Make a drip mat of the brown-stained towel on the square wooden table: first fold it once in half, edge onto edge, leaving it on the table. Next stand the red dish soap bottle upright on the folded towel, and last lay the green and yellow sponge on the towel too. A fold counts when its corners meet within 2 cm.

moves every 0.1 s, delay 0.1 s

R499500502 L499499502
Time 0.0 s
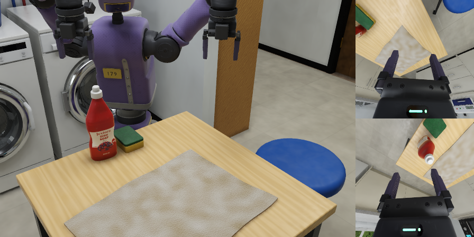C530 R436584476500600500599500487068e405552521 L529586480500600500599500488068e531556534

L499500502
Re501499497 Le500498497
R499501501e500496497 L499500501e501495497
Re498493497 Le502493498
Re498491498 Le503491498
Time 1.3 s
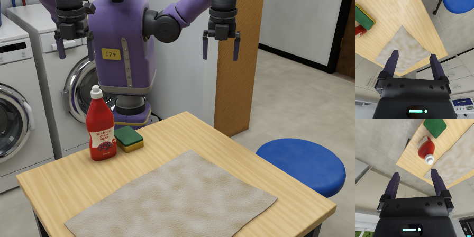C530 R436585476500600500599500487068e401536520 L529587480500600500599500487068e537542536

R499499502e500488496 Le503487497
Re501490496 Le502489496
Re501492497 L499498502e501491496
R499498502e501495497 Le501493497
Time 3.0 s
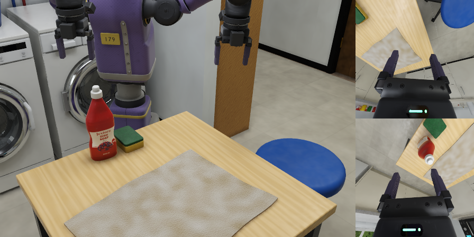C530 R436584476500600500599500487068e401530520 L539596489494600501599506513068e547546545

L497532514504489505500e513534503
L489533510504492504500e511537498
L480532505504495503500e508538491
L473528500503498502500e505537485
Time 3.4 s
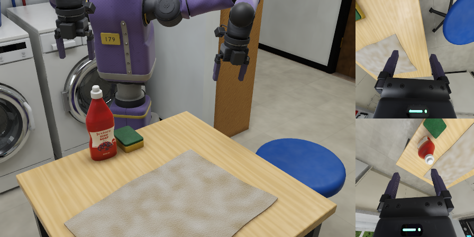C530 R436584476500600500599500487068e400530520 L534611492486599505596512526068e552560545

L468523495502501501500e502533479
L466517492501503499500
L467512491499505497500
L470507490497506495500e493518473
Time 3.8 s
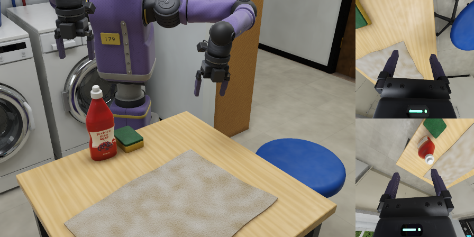C530 R436584476500600500599500487068e401530520 L520619488488599507597510522068e551572536

L473502490496505495500e492506474
L478499491496505495500e492500478
L483498493496504495500e492500481
L487497496496503496500e493499485
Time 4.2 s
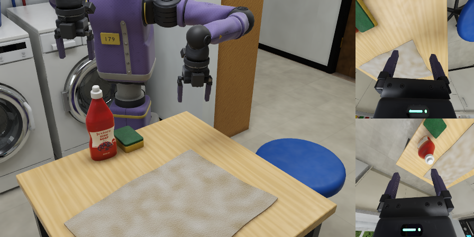C530 R436584476500600500599500487068e401530520 L511620484497600502599502515068e547574527

L492497498497502497500
hold
hold
L499499501
hold
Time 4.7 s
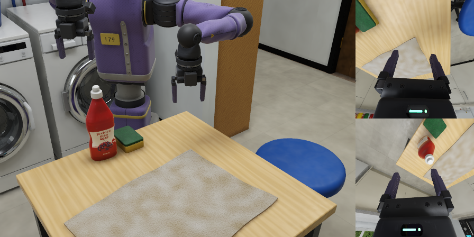C530 R436584476500600500599500487068e401530520 L509619483500600500599500513068e547573525

R499501501499499500492
R502504499496497500500
R506507497494494499500
R510510495491492499500
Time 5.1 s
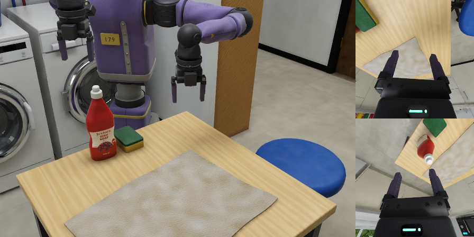C530 R437586475501600495600499492060e401530520 L509619483500600500599500513068e547573525

R512513494489490500500
R513514493488489500500
R512514493488490499500
R512513494488490499500
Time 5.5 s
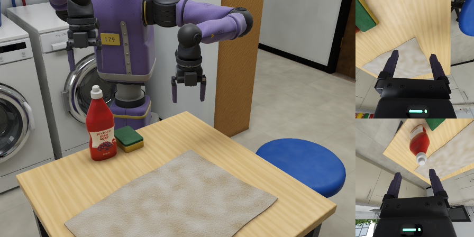C530 R443593471503598479600499507060e403530519 L509619483500600500599500513068e547573525

R511511494489490499500
R509508496492493499500
R505505498494495500500e507500498
R502502500e505499499
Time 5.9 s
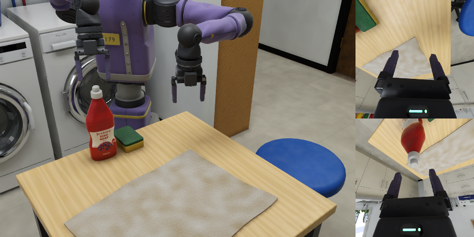C530 R448597468506594467598500519060e405530518 L509619483500600500599500513068e547573525

R500500501
hold
hold
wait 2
R498499503
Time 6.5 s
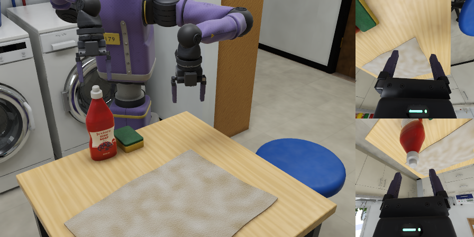C530 R448597468507594466598500520060e405530518 L509619483500600500599500513068e547573525

hold
hold
R499499502
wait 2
R498508502
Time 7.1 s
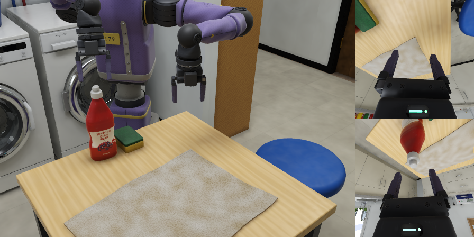C530 R448597469507594466598500520060e405529519 L509619483500600500599500513068e547573525

R497517502
R497520502e498513489
R499520502e495517487
R499517502e497515489
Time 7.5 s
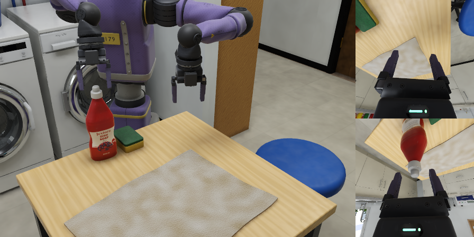C530 R447606469507594466598500520060e404534515 L509619483500600500599500513068e547573525

R499514502e500511492
R499508502
hold
hold
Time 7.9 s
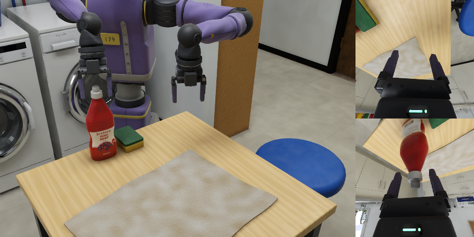C530 R447610469506594466598500520060e404536514 L509619483500600500599500513068e547573525

R499499501500500499460
R499499501500500499460
R499500502500500500460
R499500502500500500460
R499499502500500500460
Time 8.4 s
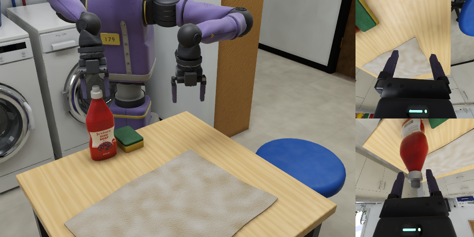C530 R447610469507594466598500520033e404536514 L509619483500600500599500513068e547573525

hold
hold
R499499501
hold
hold
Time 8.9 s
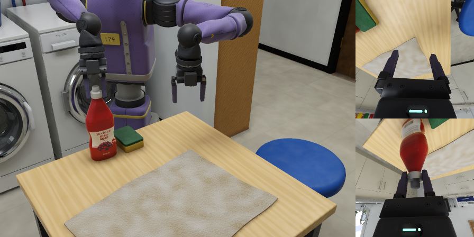C530 R447610469507594467598500520030e404536513 L509619483500600500599500513068e547573525

R497490500499501500500
R492482497499502500500
R482485490499505500500
R474492485500508499500e483511496
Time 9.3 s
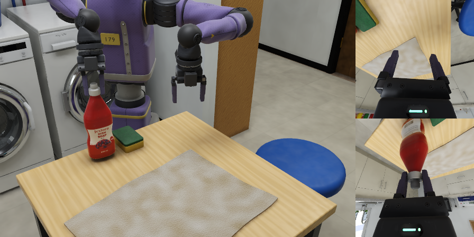C530 R445605467506594466599500517030e401535515 L509619483500600500599500513068e547573525

R471496482500509500500e483514495
R470497481499509500500e485515495
R470498482499509500500e485516495
R469498482499509499500e489513496 L498500502500499500500
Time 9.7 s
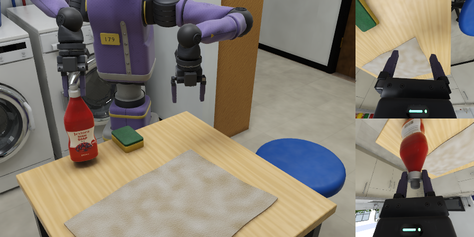C530 R432605459501594466600500504030e393541513 L509619483500600500599500513068e547573525

R470498482499508499500e493512496 L489506503500496500500
R470498482500508500500e494516494 L478513504500493500500
R469498482500509500500e494518493 L468519504500490500500
R470499483499509500500 L462522505500487500500
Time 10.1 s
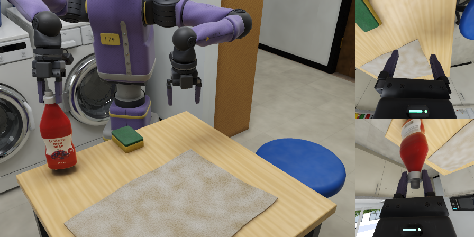C530 R419605450497594467600500491030e389547512 L502624484500600500598500521068e543576519

R474500485499508500500 L459524506500486500500
R480503489499506500500 L459524506500486500500
R489508495499503500500 L458524506500485501500
R496512499500501500538 L458523505500485501500
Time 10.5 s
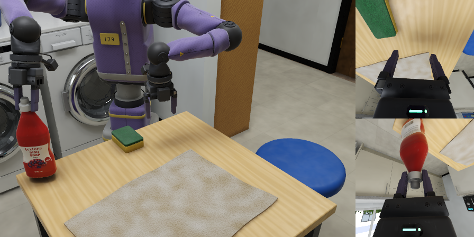C530 R408607443494594466598499480030e389551510 L484634485501600501591499541068e533583508

R500508502 L458521503500488500500
L461518501499490500500
R500500502 L468513500499493501500
R500500504 L478508500500495501500
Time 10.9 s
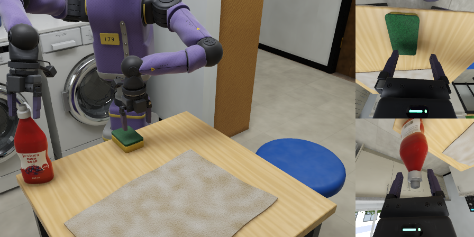C530 R408609443493594466598500480067e389552510 L467644486501600500582499557068e519591501

R503498513 L489503500
R505496524e488495508 L497500501
R507494533e484492512
R507493537
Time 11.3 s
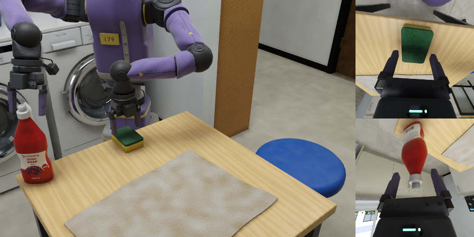C530 R409609449494594466598500480068e383549514 L462645485500600501580500560068e516592500

R506495531500500500500
R505497522
R503498512
R501499505
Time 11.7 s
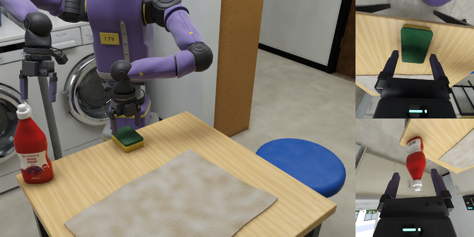C530 R412607461493594466598500480068e380545518 L462645485500600501580500560068e516592500

hold
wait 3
R501499502 L500499502
hold
L501499502
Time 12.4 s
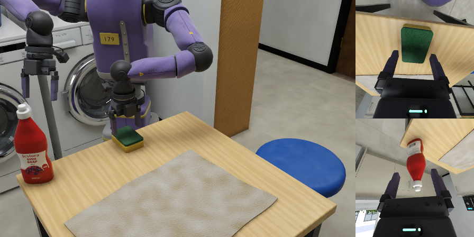C530 R412607461494594466598500480068e380545518 L462645486500600501580500559068e516592500

hold
hold
L499505501
L499510502
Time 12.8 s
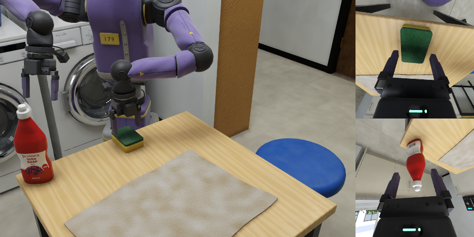C530 R412607461494594466598500480068e380545518 L462645486500600501580500559068e516592500

L499512502
L500512502
L501512501
L500512501
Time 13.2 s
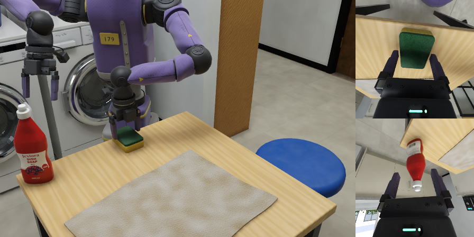C530 R412607461494594466598500480068e380545518 L462651486500600501580500559068e515595501

L500512501
L500510501
L500505501
hold
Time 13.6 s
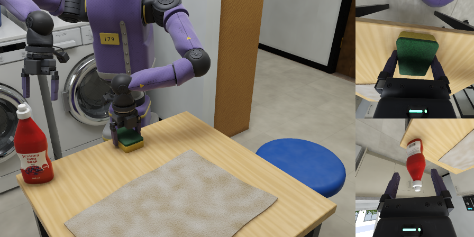C530 R412607461494594466598500480068e380545518 L462656486500600501580500559068e515597502

hold
L501499502499500500489
hold
L500500501
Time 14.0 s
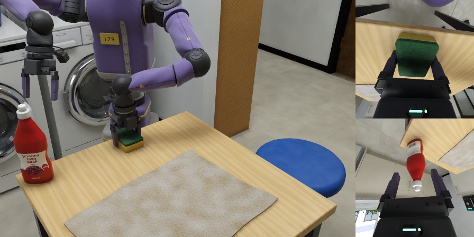C530 R412607461494594466598500480068e380545518 L462656486500600500580500559064e515597502

hold
hold
hold
L501498501
L502490502500501500500e502492497
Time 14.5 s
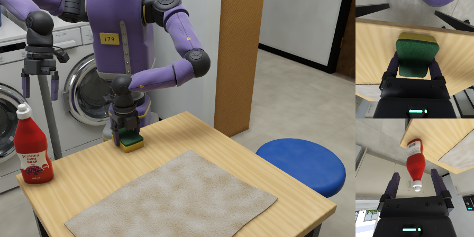C530 R412607461494594466598500480068e380545518 L462656486500600500580500559058e515597502

L505482504500503500500
L511485507500508500500
L516493509500514500500
L518498510500517500500
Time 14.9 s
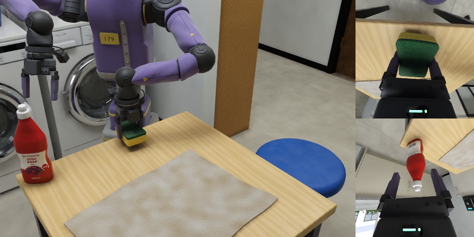C530 R412607461494594466598500480068e380545518 L466651488500600500587500549058e520593503

L520500511500517500500
L521500512501517499500
L520499512501517499500
R500500501 L520499512500517500500
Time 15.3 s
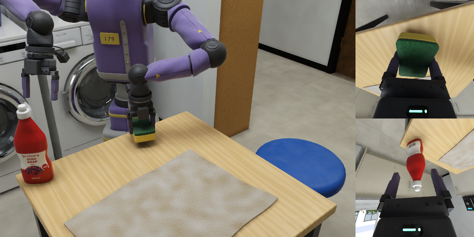C530 R412607461494594466598500480068e380545518 L475650493500600500597500524058e528591507

L520500512500517500500
L520500511500517500500
L520500511500517500500
L520499512500517499500
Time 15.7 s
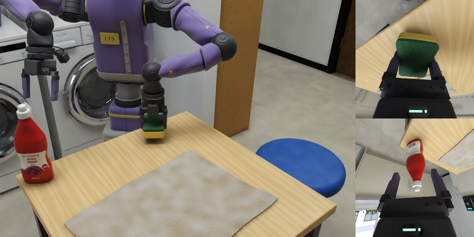C530 R412607461494594466598500480068e380545518 L484651498499600500600501498058e536588514

L520499512500517499500
L520499511500517500500
L519500511500516500500
L518500511500516499500
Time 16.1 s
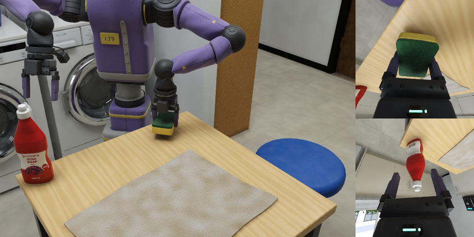C530 R412607461494594466598500480068e380545518 L493651503499600500596501472058e543584521

L517501510500515499500
L513503508500512500500
L509506506501508500500
L504510504
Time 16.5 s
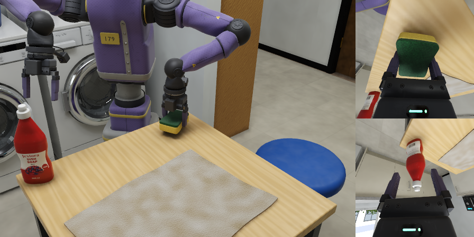C530 R412607461493594466598500480068e380545518 L500652506499600500589501454058e546582527

L501513502500501499510
L500509501
hold
hold
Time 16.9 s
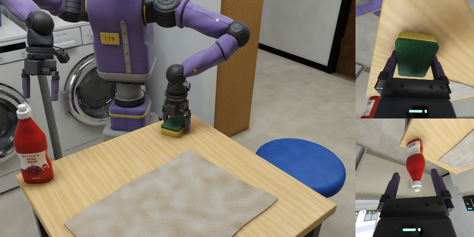C530 R412607461493594466598500480068e380545518 L500656506500600501589500454068e546583526

L499497502
L499487501
L500477499
L503475489500502500500
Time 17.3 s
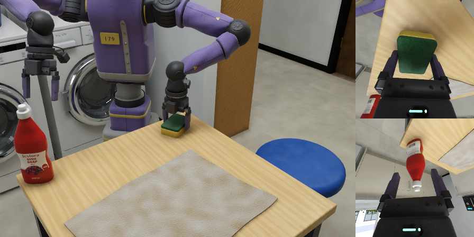C530 R412607461493594466598500480068e380545518 L500651506500600500589500454068e547581527

L506479477500504500500
L509489466500506500500
L512498459500508500500
L513502455499508500500e490500481
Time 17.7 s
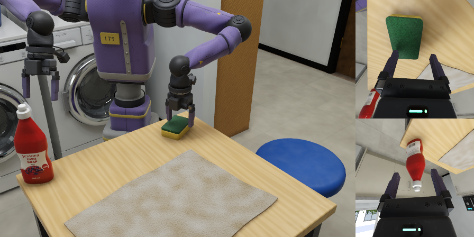C530 R412607461493594466598500480068e380545518 L504646492500600501584501446068e546579524

L513503455499508500500
L513503455499509500500
L512503456499509500500
L512502457499508499500
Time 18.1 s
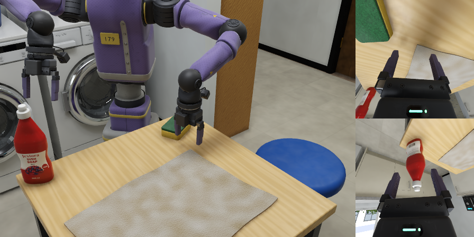C530 R412607461493594466598500480068e380545518 L510648471499600502576502435068e540581515

L511502460498507499500
L509502469498506500500
L506501480499504500500
L503500491499502499500
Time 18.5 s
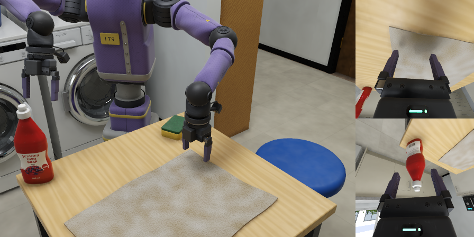C530 R412607461493594466598500480068e380545518 L515649457499600501570502429068e532583508

L500499498
hold
hold
hold
hold
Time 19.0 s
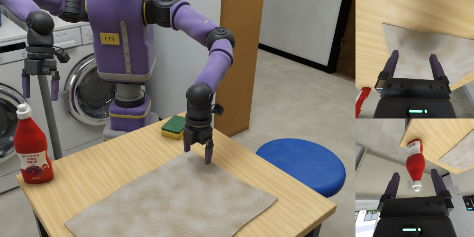C530 R412607461493594466598500480068e380545518 L515649456500600500570500428068e532583507

hold
hold
L499499501
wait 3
R503501505501504499500 L499507502
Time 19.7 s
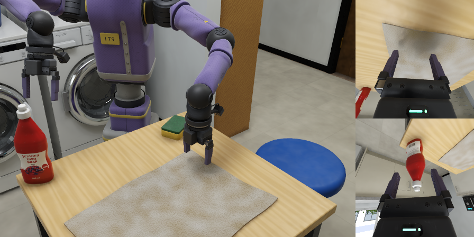C530 R412607461493594466598500480068e380545518 L515649456500600500570500428068e532583507

R507504509501508497500 L499515502
R511506513502511496500 L499515502
R513507515503514495500 L499511502
R514508515503514495500 L500508502
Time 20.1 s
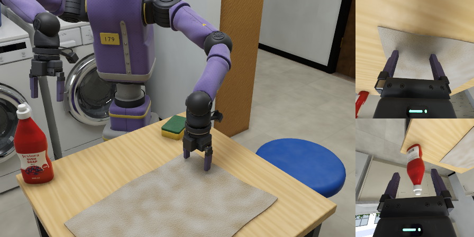C530 R417609466493595470593495464068e382545517 L515656456500600500570500428068e530586506

R513507515502513496500 L499506502
R510506512502510496500 L499504502
R507504508502507497500
hold
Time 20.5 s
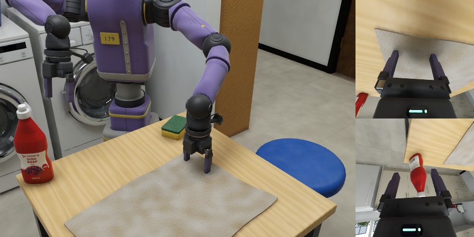C530 R422612470494596474586492449068e384545515 L515657456500600500570500428068e529587506

R501500502500501500500
hold
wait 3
R499500501
R499500500
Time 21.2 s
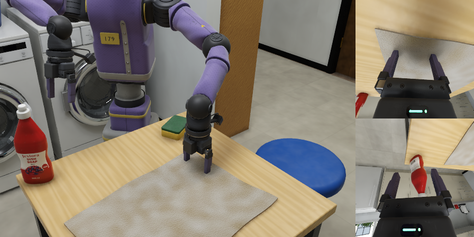C530 R422612471494596474585492448068e384545515 L515657456500600500570500428068e529587506

hold
hold
hold
L493502506500498500500
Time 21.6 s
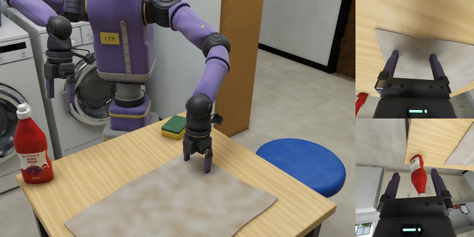C530 R422612470494596474585492448068e384545515 L515657456500600500570500428068e529587506

L486501512500495500500
R499499502 L480501517500491500500e503497501
L476501521500488500500
L473501522500486500500
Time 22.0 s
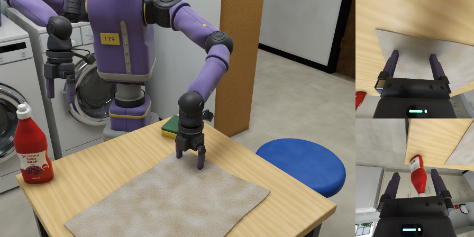C530 R422612470494596474585492449068e384545515 L507657462500600500578500438068e531586508

L473501522501485500500
L472501523501485500500
L473501522500486500500
L478501519500488500500
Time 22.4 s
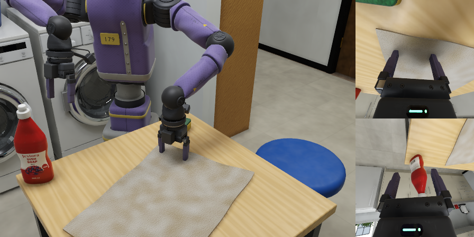C530 R422612470494596474585492448068e384545515 L495657470500600500590500457068e531586508

L484499514501491500500
L491488508501495500500
R500500501500501499500 L499477503500499500500
R503502503500504498500 L507479499500507500500
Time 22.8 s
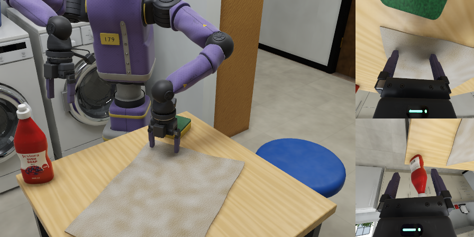C530 R422612470494597475585492448068e384545515 L492652474500600500593500464068e532585508

R507505504501508497500 L511488496500514500500
R511507505502512496500e512502492 L515495494500517500500
R514509506503515495500 L516498494500518500500
R515509506503516494500 L517499494500518500500
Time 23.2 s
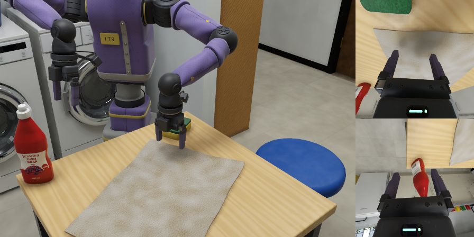C530 R427616472495598478574489434068e388546513 L498649471500600500582500443068e535583510

R514509506503516494500 L517499494500518500500
R514510506503516495500 L516499494500517500500
R514510506503516495500 L516499494499517499500
R515509506503516494500 L517499494499518499500
